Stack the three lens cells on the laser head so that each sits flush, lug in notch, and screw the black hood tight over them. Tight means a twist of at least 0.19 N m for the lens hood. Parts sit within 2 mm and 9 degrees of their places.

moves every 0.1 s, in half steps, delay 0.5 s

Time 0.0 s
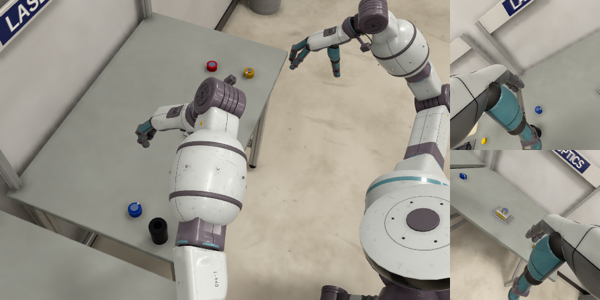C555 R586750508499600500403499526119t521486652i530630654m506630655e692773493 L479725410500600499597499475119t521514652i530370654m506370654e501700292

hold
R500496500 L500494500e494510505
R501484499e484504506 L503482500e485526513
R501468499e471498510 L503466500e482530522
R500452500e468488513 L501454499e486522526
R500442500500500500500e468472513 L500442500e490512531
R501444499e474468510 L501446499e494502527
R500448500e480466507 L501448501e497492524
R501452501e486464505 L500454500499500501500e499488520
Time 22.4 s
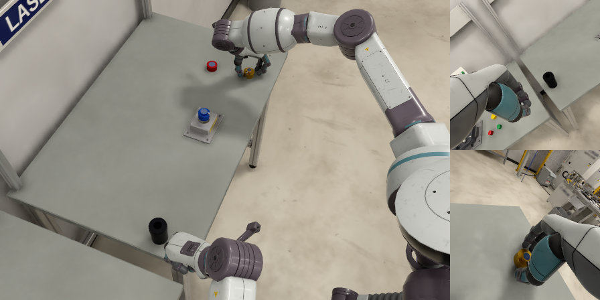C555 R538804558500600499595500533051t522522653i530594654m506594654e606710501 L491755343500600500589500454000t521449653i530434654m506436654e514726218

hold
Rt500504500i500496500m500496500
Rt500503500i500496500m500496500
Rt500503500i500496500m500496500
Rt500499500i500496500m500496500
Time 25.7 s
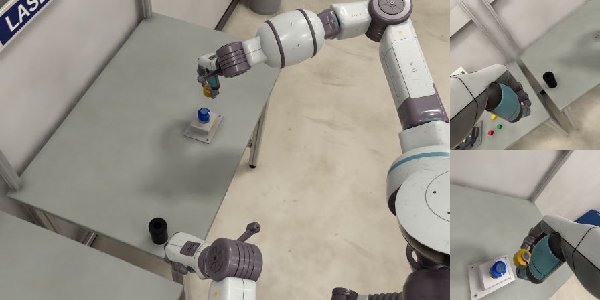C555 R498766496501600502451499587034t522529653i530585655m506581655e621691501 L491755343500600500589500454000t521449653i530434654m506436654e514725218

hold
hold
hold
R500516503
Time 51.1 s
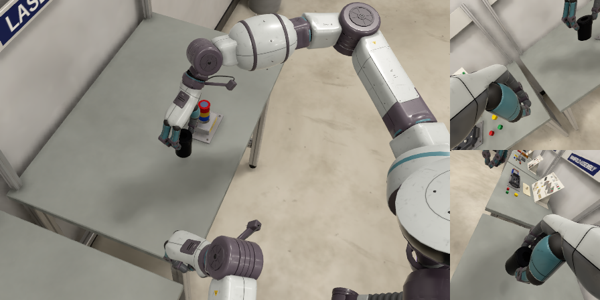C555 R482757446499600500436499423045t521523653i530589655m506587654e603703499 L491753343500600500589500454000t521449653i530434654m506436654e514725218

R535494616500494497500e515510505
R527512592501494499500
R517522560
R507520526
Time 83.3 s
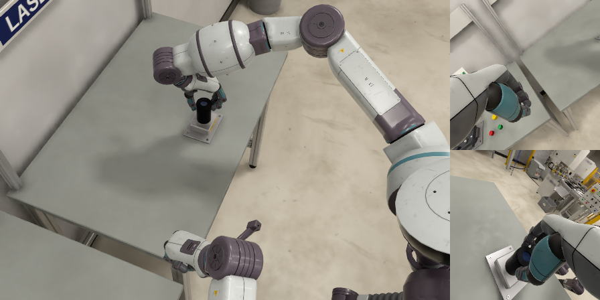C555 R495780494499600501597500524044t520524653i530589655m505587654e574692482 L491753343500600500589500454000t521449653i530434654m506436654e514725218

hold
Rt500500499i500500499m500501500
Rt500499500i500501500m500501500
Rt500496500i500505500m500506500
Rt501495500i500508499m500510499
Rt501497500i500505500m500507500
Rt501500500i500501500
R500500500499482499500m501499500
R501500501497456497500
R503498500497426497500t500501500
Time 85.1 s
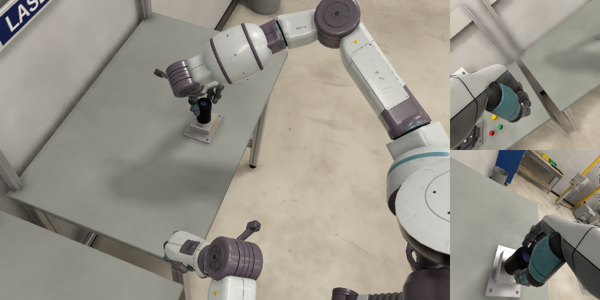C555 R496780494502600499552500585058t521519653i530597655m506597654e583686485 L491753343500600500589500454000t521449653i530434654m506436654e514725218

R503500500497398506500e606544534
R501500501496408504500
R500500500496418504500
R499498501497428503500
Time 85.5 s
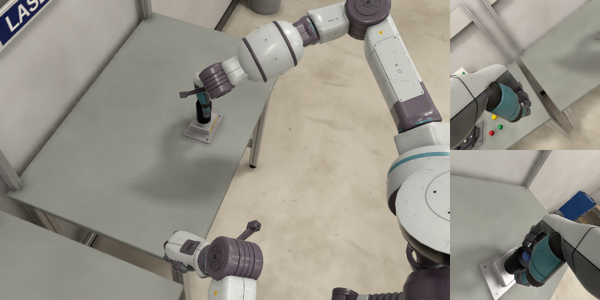C555 R495780494502600500460501592058t521519653i530597655m506597654e611687497 L491753343500600500589500454000t521449653i530434654m506436654e514725218

R499500501497432503500
R499500501496434501500 Lt501498499
R500500503496436501500
R499498501497438503500e502538509
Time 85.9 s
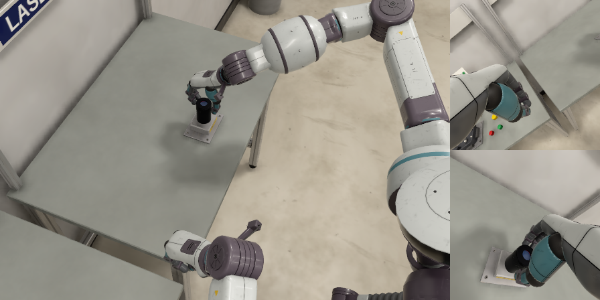C555 R496780493502600500415501553058t521519653i530597655m506597654e625693502 L491753343500600500589500454000t521449653i530434654m506436654e514725218

R499500501497438503500
R499502501496436501500
R499500501496432498500
R497500500497430500500
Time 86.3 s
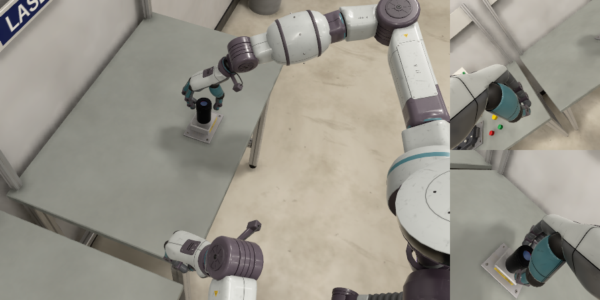C555 R496780493502600501400501508058t521519653i530597655m506597654e631697504 L491753343500600500589500454000t521449653i530434654m506436654e514725218

R497500500497428500500
R499500499497428500500
R499498499496434498500
R499500499497458497500
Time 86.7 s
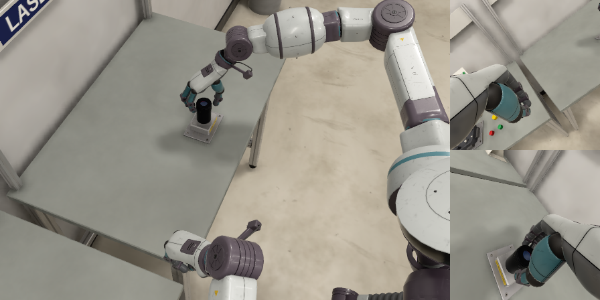C555 R496780494500600501406500465058t521519653i530597655m506597654e630703505 L491753343500600500589500454000t521449653i530434654m506436654e514725218

R497500500499482499500
hold
hold
hold
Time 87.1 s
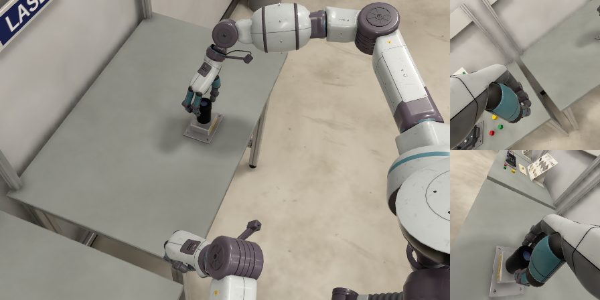C555 R496780494499600500434500425058t521519653i530597655m506597654e620706504 L491753343500600500589500454000t521449653i530434654m506436654e514725218

R500500500
Rt500502500i500498500m500499500
Rt500505500i500495500m500496500
Rm500496500
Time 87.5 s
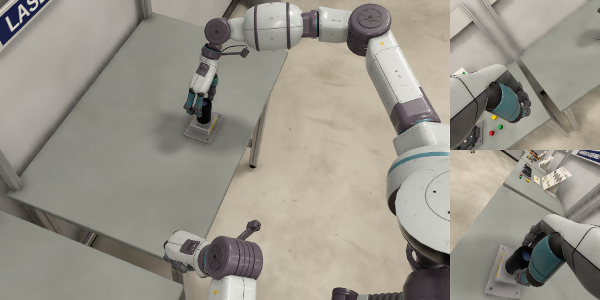C555 R495780494500600500445500416058t521519653i530597655m506597654e614707503 L491753343500600500589500454000t521449653i530434654m506436654e514725218

Rt500504500i500495500m500496500
Rt500499500i500495500m500496500
Ri499500500m500496500
Ri500501500m500496500
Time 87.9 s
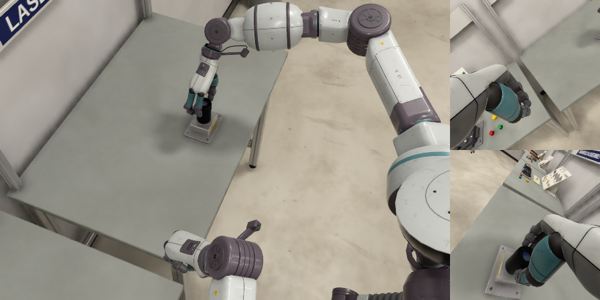C555 R495780494500600500445500417056t521520653i530596655m506596654e614707503 L491753343500600500589500454000t521449653i530434654m506436654e514725218

Rt500501500i500499500m500501500
Rt501510499i500492499m500498499
Rt501519497i500487497m500495498
R501500501500504500500t502524495i500483496m500492498
R500500500500524500500
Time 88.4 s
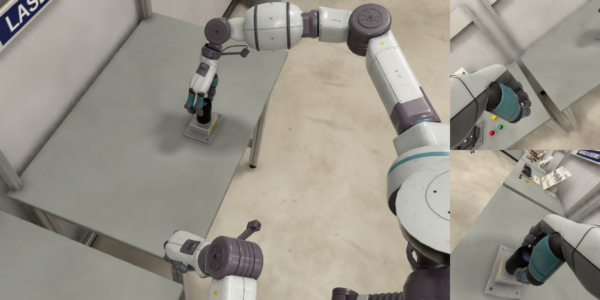C555 R495780493500600500445500417050t521521653i530592655m506590654e614707503 L491753343500600500589500454000t521449653i530434654m506436654e514725218

R500500500501548499500i499483497m500493499
R501500499501568499500e565494509
R501500499501576501500
R500500500501574501500
R500500500501570501500
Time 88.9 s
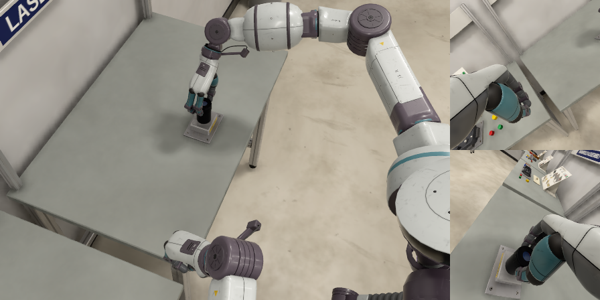C555 R495780494500600499443500418045t521525653i531590654m506589654e616706503 L491753343500600500589500454000t521449653i530434654m506436654e514725218

R500500500501566501500
R500500500501562501500e523480498
R500500500503560500500
R500500500501562499500
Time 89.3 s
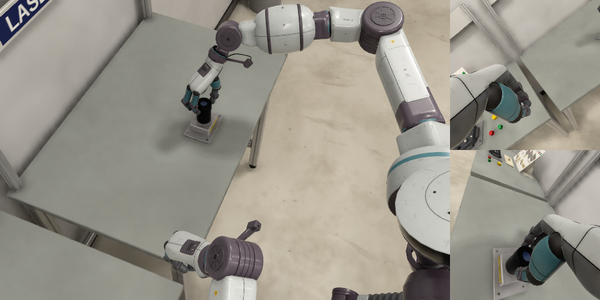C555 R495780493501600500416501446044t521524653i530590655m506588654e624705505 L491753343500600500589500454000t521449653i530434654m506436654e514725218

R500500500501562499500e490482495
R500500500501564499500
R500500500503570497500e469482493
R500500500503576497500
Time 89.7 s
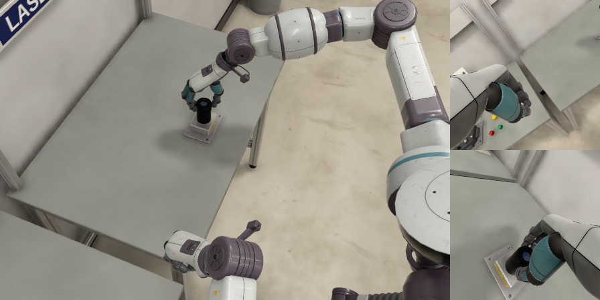C555 R495780493500600499401500490044t521524653i530590655m506588654e631701505 L491753343500600500589500454000t521449653i530434654m506436654e514725218

R499500499503584497500
R499500499503594497500
R499500499503604497500
R499500501503608497500
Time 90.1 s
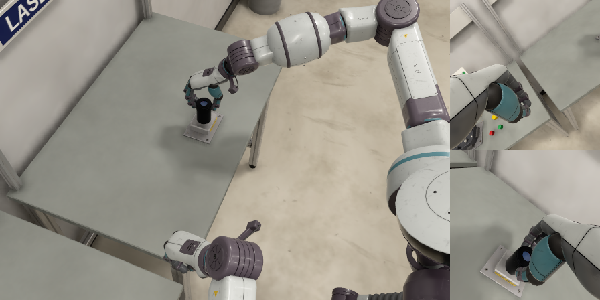C555 R495780494500600499405501532044t521524653i530590655m506588654e630697504 L491753343500600500589500454000t521449653i530434654m506436654e514725218

R499500501503606497500e385472456
R499500501502590496500
R499500499502574496500
R500500500502562496500
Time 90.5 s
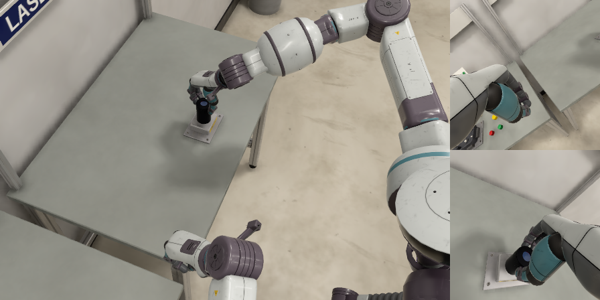C555 R495780494500600499438501579044t521524653i530590655m506588654e619691501 L491753343500600500589500454000t521449653i530434654m506436654e514725218

R500500500500556497500
R500500500500554497500
R500500500500554497500t504524495
R500500500500556497500
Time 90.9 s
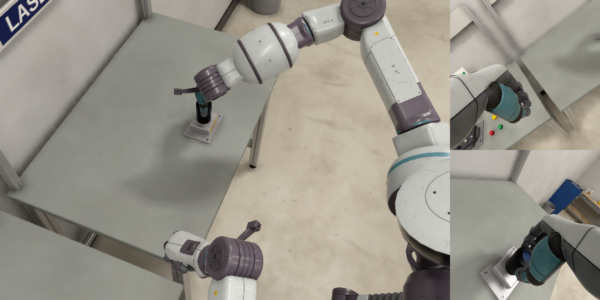C555 R495780494499600500504500600044t520524653i530589655m506588654e599685493 L491753343500600500589500454000t521449653i530434654m506436654e514725218

R500500500499556499500
R500500500499556499500
R501500499499556499500e464522487
R501500499499556499500t508524495
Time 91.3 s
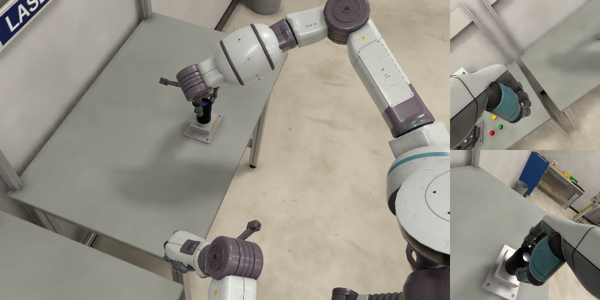C555 R495780494499600500543500590044t520524653i530589655m506588654e588685488 L491753343500600500589500454000t521449653i530434654m506436654e514725218

R501500499499552499500
R500500500500500500500t510524495
R501500499
hold
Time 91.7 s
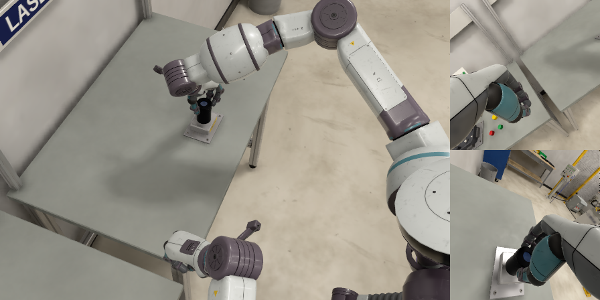C555 R495780494500600500576500564044t517524653i531589655m506589654e579688483 L491753343500600500589500454000t521449653i530434654m506436654e514725218

hold
hold
Rt505523496i498486496
Rt502511499i499493499m500497499
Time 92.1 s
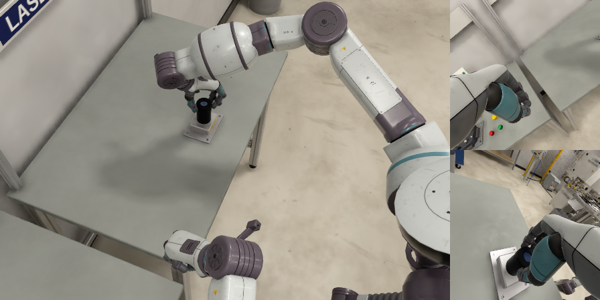C555 R495780494500600500586500552044t520524653i531589655m505588654e577688483 L491753343500600500589500454000t521449653i530434654m506436654e514725218

Rt501500500i501500500m500500501
R500500500t500499500i501500500m500501500
Ri500501500
Rt501500500m500501500
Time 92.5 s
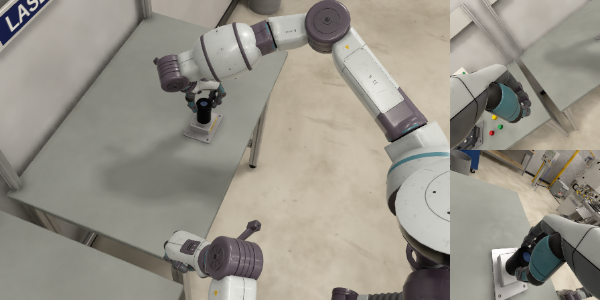C555 R495780494500600500585500553044t521524653i531589655m505588654e577688483 L491753343500600500589500454000t521449653i530434654m506436654e514725218

Rt501499500i499502500m500502500
Rt501495500i500506500m500507500
Rt500492500i500510500m500510500
Rt500495500i500507500
Rt500499500m501503500
Ri499500500
hold
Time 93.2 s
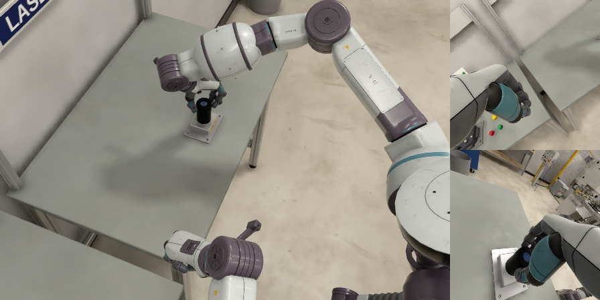C555 R495780494500600500585500553050t521521653i530592655m505591655e577688483 L491753343500600500589500454000t521449653i530434654m506436654e514725218

R500488500t500501500
R500470500
R504440496
R513412485
R527398470e539456505
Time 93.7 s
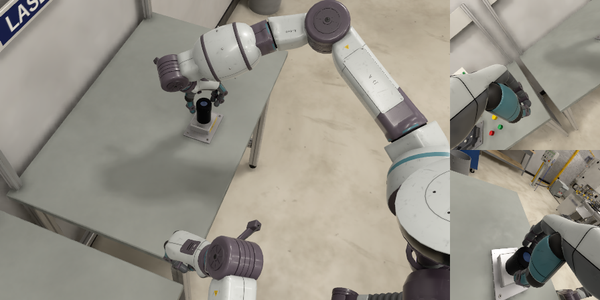C555 R495780494500600500585500553063t521516653i530600655m506599655e577689483 L491753343500600500589500454000t521449653i530434654m506436654e514725218

R542402454e544440498
R545426451e541438492
R536448459e529450490
R521474476
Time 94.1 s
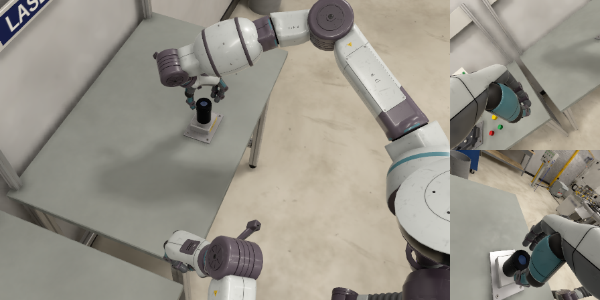C555 R496770493500600500585500553062t521517653i530599655m506599655e580683482 L491753343500600500589500454000t521449653i530434654m506436654e514725218

R509492492
hold
hold
hold
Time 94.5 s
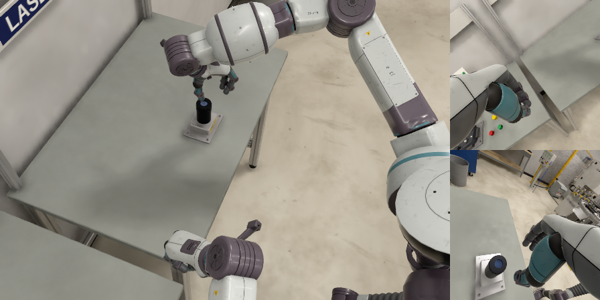C555 R504755485499600501585501553062t521517653i530599655m506599655e587674482 L491753343500600500589500454000t521449653i530434654m506436654e514725218

hold
hold
hold
hold
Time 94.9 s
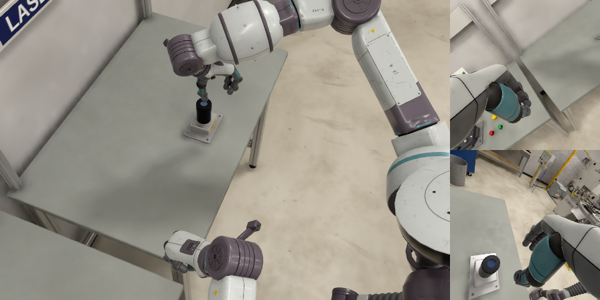C555 R505753483500600500585500553062t521517653i530599655m506599655e590671482 L491753343500600500589500454000t521449653i530434654m506436654e514725218

hold
hold
hold
hold
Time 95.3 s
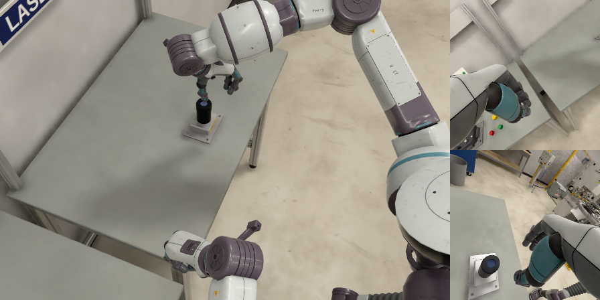C555 R506753483500600500585500553062t521517653i530599655m506599655e589671482 L491753343500600500589500454000t521449653i530434654m506436654e514725218

hold
hold
hold
hold
